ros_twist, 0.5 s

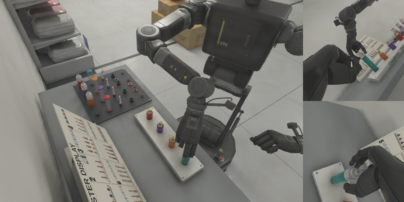R 537 65 134, 0 -1 -100, 95 30 0, 42, tips 15 18 125, 24 75 125, 6 75 125, -10 40 66, -21 39 59. L 388 249 118, 55 -57 -61, -25 58 -77, 0, tips 35 -65 102, 21 -42 64, 6 -40 64, -10 -38 59, -22 -37 55. Base. Camera 916 159 741, -57 -40 -72, -59 80 2

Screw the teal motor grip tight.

right_twist: {linear: {x: -0.001, y: 0.000, z: 0.000}, angular: {x: 0.00, y: 0.00, z: 1.50}}
right_gripper: {position: 0.042}
right_thumb: {thumb_x: 0.000, thumb_y: 0.000, thumb_z: 0.000}
right_index: {index_x: 0.000, index_y: 0.000, index_z: 0.000}
right_middle: {middle_x: 0.000, middle_y: 0.000, middle_z: 0.000}
right_ring: {ring_x: 0.000, ring_y: 0.000, ring_z: 0.000}
right_little: {little_x: 0.000, little_y: 0.000, little_z: 0.000}
left_twist: {linear: {x: 0.000, y: 0.000, z: 0.000}, angular: {x: 0.00, y: 0.00, z: 0.00}}
left_gripper: {position: 0.000}
left_thumb: {thumb_x: 0.000, thumb_y: 0.000, thumb_z: 0.000}
left_index: {index_x: 0.000, index_y: 0.000, index_z: 0.000}
left_middle: {middle_x: 0.000, middle_y: 0.000, middle_z: 0.000}
left_ring: {ring_x: 0.000, ring_y: 0.000, ring_z: 0.000}
left_little: {little_x: 0.000, little_y: 0.000, little_z: 0.000}
cmd_vel: {linear: {x: 0.000, y: 0.000}, angular: {z: 0.000}}
